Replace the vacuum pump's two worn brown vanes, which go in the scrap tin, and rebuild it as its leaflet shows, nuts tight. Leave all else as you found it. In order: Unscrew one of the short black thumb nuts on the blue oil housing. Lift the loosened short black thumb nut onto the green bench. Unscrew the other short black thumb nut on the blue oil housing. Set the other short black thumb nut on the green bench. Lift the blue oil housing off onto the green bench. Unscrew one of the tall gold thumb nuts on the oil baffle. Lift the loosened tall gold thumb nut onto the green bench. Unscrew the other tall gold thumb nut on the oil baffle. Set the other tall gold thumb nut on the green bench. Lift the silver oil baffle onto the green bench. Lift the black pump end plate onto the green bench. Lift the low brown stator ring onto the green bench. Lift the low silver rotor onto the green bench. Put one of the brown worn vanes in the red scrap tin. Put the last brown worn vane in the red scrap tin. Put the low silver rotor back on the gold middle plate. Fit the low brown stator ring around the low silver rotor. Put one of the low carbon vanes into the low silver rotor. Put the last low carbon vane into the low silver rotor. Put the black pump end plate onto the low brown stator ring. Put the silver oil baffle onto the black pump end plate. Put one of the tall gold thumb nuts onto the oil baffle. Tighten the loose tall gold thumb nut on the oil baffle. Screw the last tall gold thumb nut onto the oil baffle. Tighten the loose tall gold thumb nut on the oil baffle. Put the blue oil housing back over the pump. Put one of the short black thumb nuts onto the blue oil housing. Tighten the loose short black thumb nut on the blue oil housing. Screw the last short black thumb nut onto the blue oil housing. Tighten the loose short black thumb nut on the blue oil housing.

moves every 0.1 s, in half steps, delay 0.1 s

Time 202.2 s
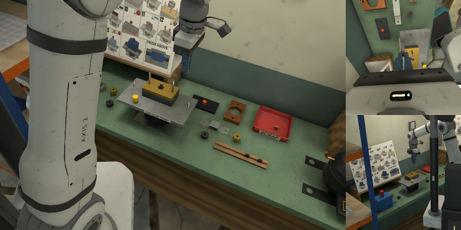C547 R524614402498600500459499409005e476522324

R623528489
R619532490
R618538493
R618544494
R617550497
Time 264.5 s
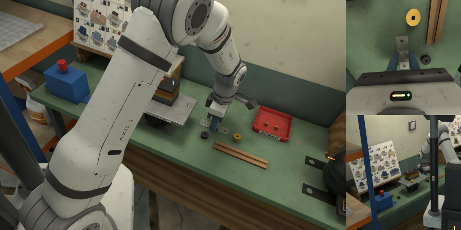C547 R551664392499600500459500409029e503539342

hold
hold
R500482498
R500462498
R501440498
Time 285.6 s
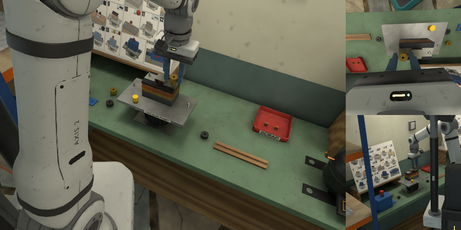C547 R510619394500600502403500525031e472520320

R502500500500386500500
R502500501500384500500
R500500500500384500500
R500500500500384500500
R500500500500384500500
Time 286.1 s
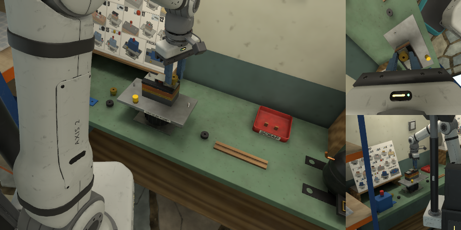C547 R512620396499600501430500428031e472520320

R500500500500386500500
R500500500500386500500
R500500500500384500500
R500500500500392500486
R500500500500432500500
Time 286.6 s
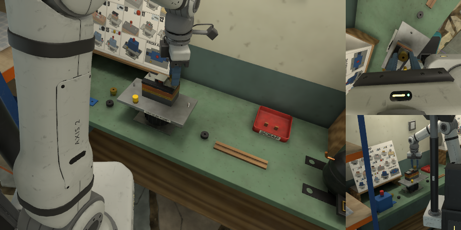C547 R511620398498600499528499404031e472520320

R500498500500474500500
hold
hold
hold
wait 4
R500498498500548500500
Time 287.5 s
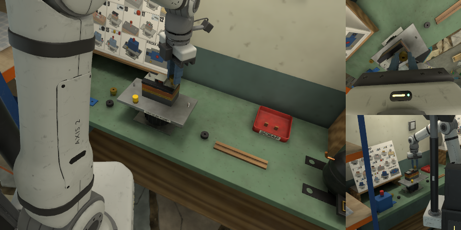C547 R510620399499600498556499417022e472520320

R500498498500594500500
R500498498500614500500
R500498498500614500500
R500498498500616500500
R500498500500616498500
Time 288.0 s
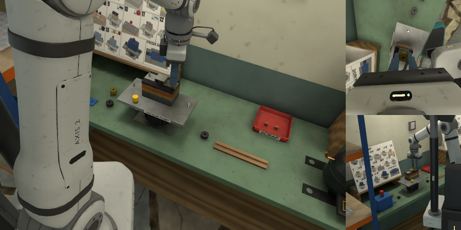C547 R512620397498600500484499401022e472520320

R500498498500616498500
R500498498500614500500
R500498500500614500500
R498498500500616500500
R500498500500616500500
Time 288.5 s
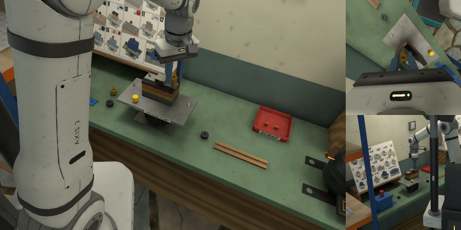C547 R511620395499600501406500465022e472520320

R500498502500616500500
R500498502500616500500
R500498500500616500500
R500498500500614500500
R500498500500614500500
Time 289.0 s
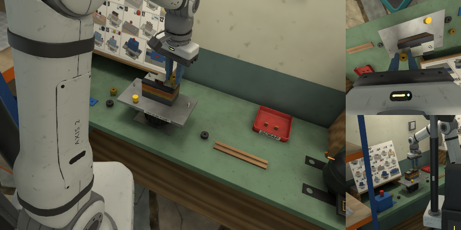C547 R509620393500600501424500565022e472520320

R500498500500616500500
R500498500500616500500
R502498500500616500500
R502498500500616500500
R502498500500616500500
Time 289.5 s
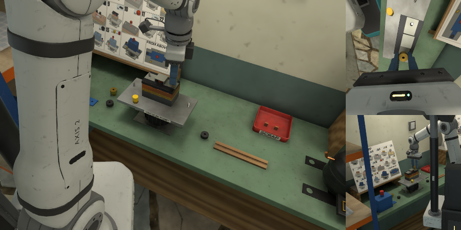C547 R507620395501600500519499598022e472520320

R500498500500614500500
R500496500500614500500
R500496498500616500500
R500496498500616500500
R500496498500608500500
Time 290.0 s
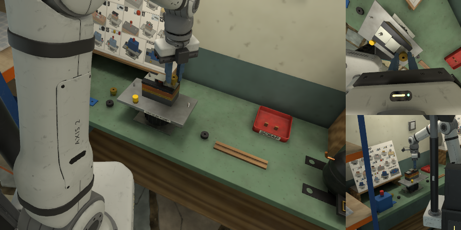C547 R507620398501600499595499532022e472520320

R500496498500568500500
R500496498500526500500
hold
hold
R500496498500500500515
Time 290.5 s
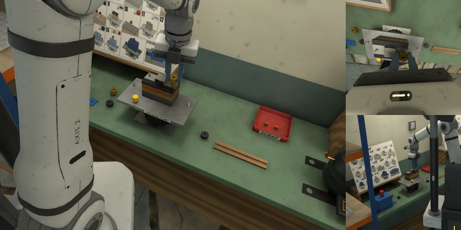C547 R508620399500600499598499481022e472520320

R500496498500500500509
hold
hold
R500500500500492500500
R500500500500452500500
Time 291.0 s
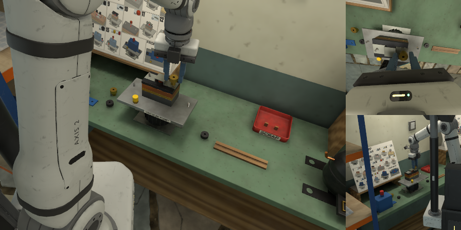C547 R508619398500600499598499481031e472520320

R500500500500410500500
R500500502498390500500
R500500502500386500500
R500500500500384500500
R500500498500384500500
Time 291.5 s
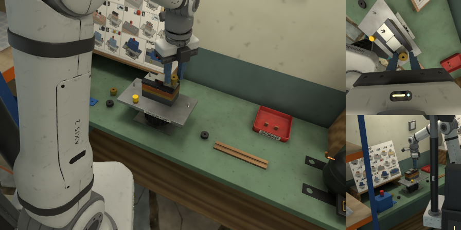C547 R507619397501600499579499562031e472520320

R500500500500384500500
R500500500500386500500
R500498500500386500500
R500498500500384500500
R500500500500384500500
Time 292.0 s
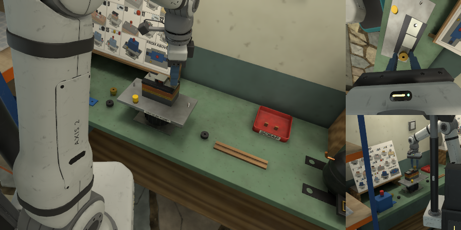C547 R507619394502600501485499599031e472520320

R500500500498384500500
R500500500498386500500
R500500500500386500500
R500500500500384500500
R500500500500384500500
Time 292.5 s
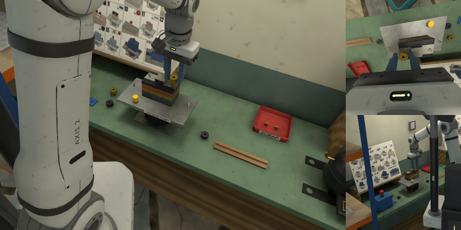C547 R510619394500600501407500536031e472520320

R500500502500384500500
R500500500500386500500
R500500498500386500500
R500500498500384500500
R500498500500384500500
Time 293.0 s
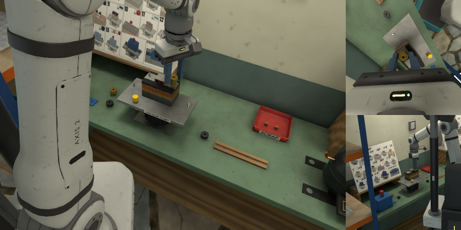C547 R512620396499600501423499436031e472520320

R500498500500384500500
R498500500500384500500
R498500500500386500500
R500500498500386500500
R500500498500392500486
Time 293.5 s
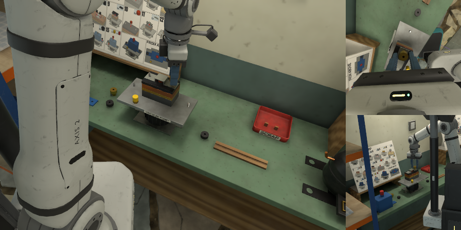C547 R511619398499600499518499402031e472520320

R500500498500432500500
R500500500500474500500
hold
hold
hold
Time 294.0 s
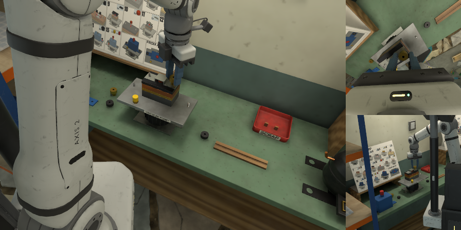C547 R510620398499600498556499417031e472520320

hold
hold
hold
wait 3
R500500500500548500500
R500500500500594500500
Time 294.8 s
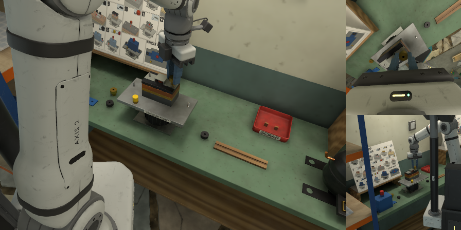C547 R510620398499600499553499415022e472520320

R500500500500614500500
R500500500500614500500
R502500500500614500500
R502500500500616500500
R502500500500616500500
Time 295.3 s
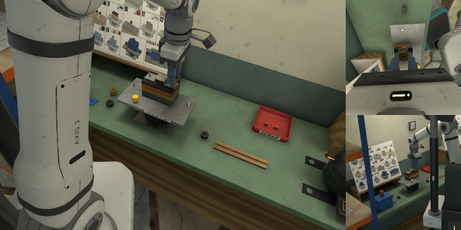C547 R512620397498600500455499411022e472520320

R502500500500616500500
R500500498500616500500
R500500498500616500500
R500498498500614500500
R499498496500614500500
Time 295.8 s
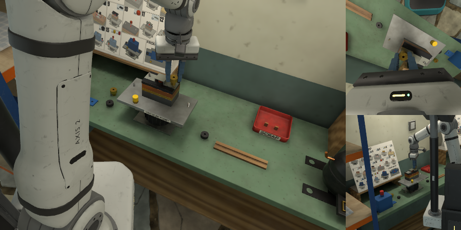C547 R511620394499600502400499496022e472520320

R499498496500616500500
R499500496500616500500
R499500496500616500500
R499500496498616500500
R499500496498614500500
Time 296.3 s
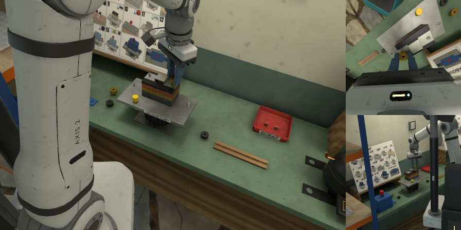C547 R509620394501600501448499585022e472520320

R499500496500614500500
R498500499500616500500
R498500499500616500500
R498502499500616500500
R498502500500616500500
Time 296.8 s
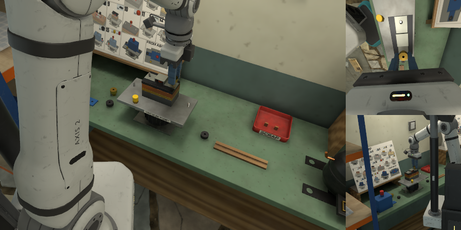C547 R507620396502600500548499587022e472520320

R498502500500614500500
R498502500500614500500
R499500502500616500500
R499500502500608500500
R499500502500568500500
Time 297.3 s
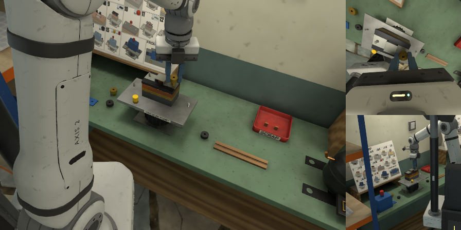C547 R508620398501600498600499501022e472520320

R499500502500526500500
hold
hold
R500500502500500500515
R500500502500500500509
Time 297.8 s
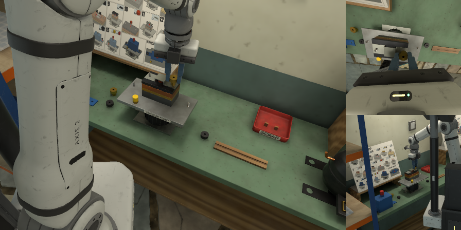C547 R508620398500600498598499480022e472520320

hold
R500500500500498500500
R500500500500490500500
R500500500500452500500
R500500500500410500500
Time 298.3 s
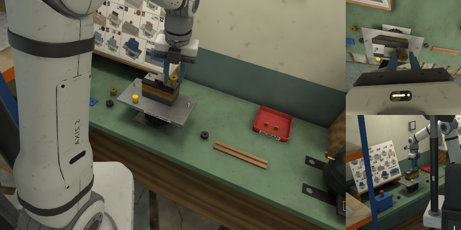C547 R508620398500600498599499487031e472520320

R500500500500390500500
R500500500500386500500
R500500500500384500500
R500498500500384500500
R500498500500386500500
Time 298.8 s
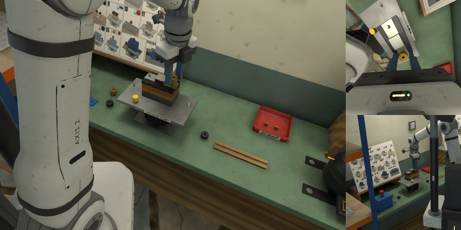C547 R507620396502600499564499577031e472520320

R500498500500386500500
R502500500498384500500
R502500500498384500500
R500500500500384500500
R500500500500386500500
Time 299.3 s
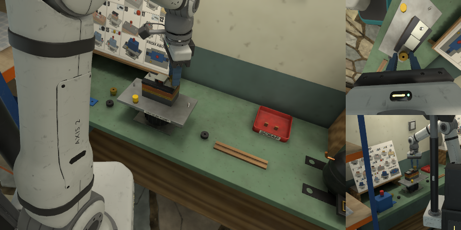C547 R508620394502600501464500593031e472520320

R500500500500386500500
R498500500498384500500
R498498499500384500500
R498498499500384500500
R500500500500386500500
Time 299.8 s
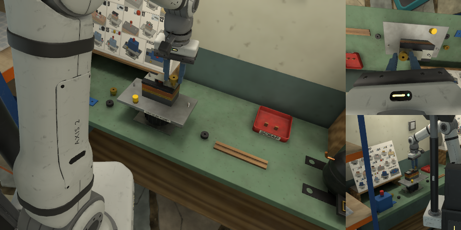C547 R510620394500600502401500515031e472520320

R502500501500386500500
R502500500500384500500
R500500500500384500500
R498500500500384500500
R500500500500384500500
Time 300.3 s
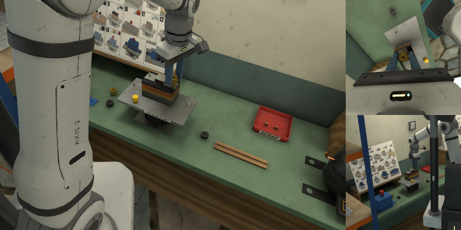C547 R512620396498600501438500421031e472520320

R502500500500386500500
R500500500500386500500
R500500500500384500500
R498498499500392500486
R500498498500432500500
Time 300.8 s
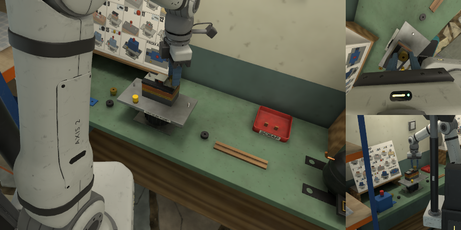C547 R511620398499600499538499408031e472520320

R500500500500474500500
hold
hold
hold
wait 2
R500500500500548500500
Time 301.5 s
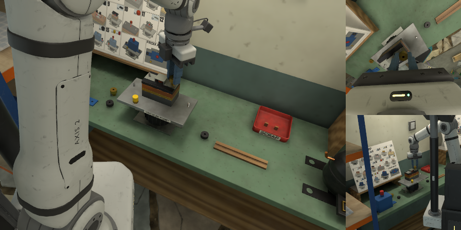C547 R510620399499600499556499417022e472520320

R502500500500594500500
R502500500500614500500
R502500500500614498500
R502500500500616498500
R502500500500616500500
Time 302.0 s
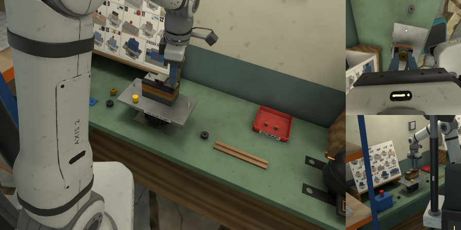C547 R511620397498600500474499403022e472520320

R502500500500616500500
R501500498500614500500
R501500498500614500500
R501500498500616500500
R501500498500616500500
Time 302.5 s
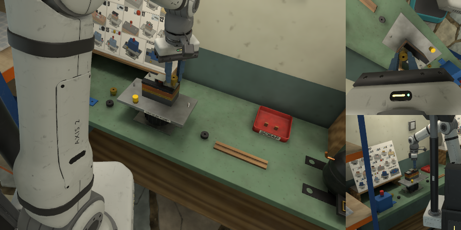C547 R511620395499600501403499475022e472520320

R499500496500616500500
R501500496500616500500
R501500496500616500500
R501500496498614500500
R500500498498614500500
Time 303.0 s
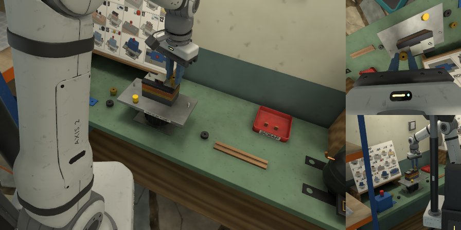C547 R509620394501600502431499572022e472520320

R500500498500616500500
R500500498500616500500
R500498498500616500500
R500498498500616500500
R500498498500614500500
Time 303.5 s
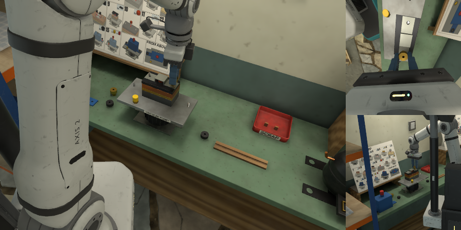C547 R507620395502600500529500596022e472520320

R500498500500614500500
R500498500500616500500
R500498500500616500500
R500498500500616500500
R500498500500608500500
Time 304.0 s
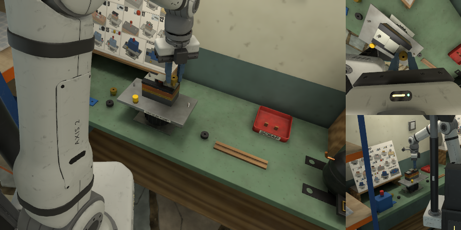C547 R507620398501600499598500522022e472520320

R500498500500568500500
R500498500500526500500
hold
hold
R500498500500500500514
R500498500500500500509
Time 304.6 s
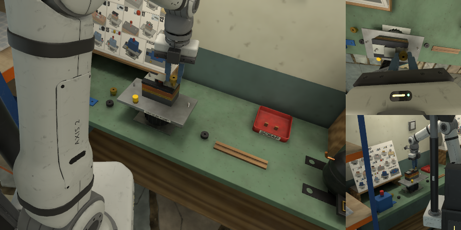C547 R508620398500600498598500481022e472520320

hold
hold
R500500500500492500500
R500500500500452500500
R500500500500410500500
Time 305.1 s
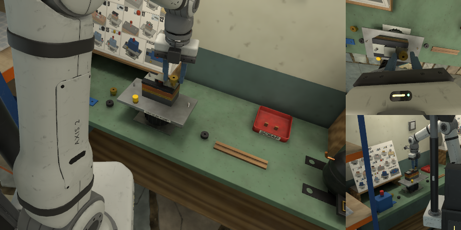C547 R508620398500600498599500487032e472520320

R500500500500390500500
R500500500500386500500
R500500500500384500500
R502500500500384500500
R502500500500384500500
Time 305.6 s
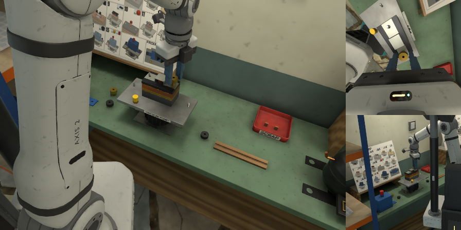C547 R507620396502600499564499577031e472520320

R500500500500384500500
R498500500498386500500
R498500500498386500500
R500500500500384500500
R501500498500384500500
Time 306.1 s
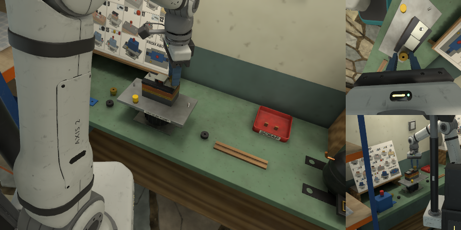C547 R508620394501600501465500594031e472520320

R501500498500386500500
R500500500500386500500
R500500500500384500500
R500500498500384500500
R500500500500384500500
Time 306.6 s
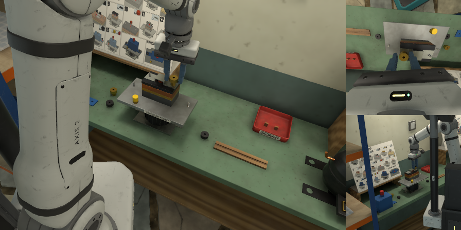C547 R511620394500600502401500515031e472520320

R500500500500384500500
R500500500500386500500
R500500500500386500500
R500500500500384500500
R500500500500384500500
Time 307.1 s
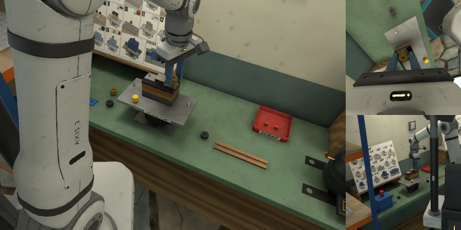C547 R512620396498600501438500421031e472520320

R500500500500384500500
R500500500500386500500
R500500500500386500500
R500498500500392500481
R500498500500430500500
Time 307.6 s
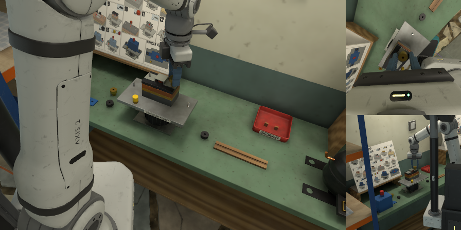C547 R511620398498600499538499407031e473520320

hold
hold
hold
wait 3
R500500498500544500500
R500500498500588500500
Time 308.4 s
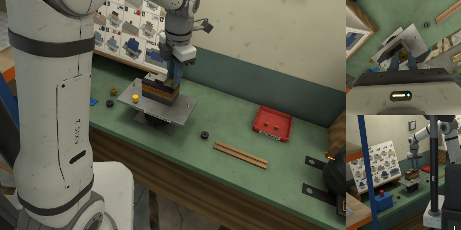C547 R510620399499600498556499417022e473520320

R500500500500608500500
R500500500500608498500
R500500500500608498500
R500500500500608500500
R500500500500608500500
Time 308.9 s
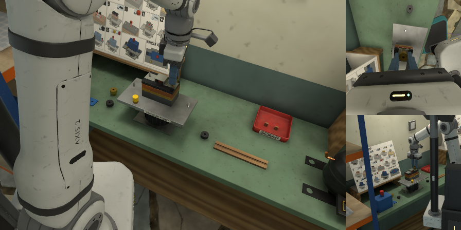C547 R512620397498600500470499405022e472520320

R500500500500606500500
R500500500500606500500
R500500500500608500500
R500500500500608500500
R500500500500608500500
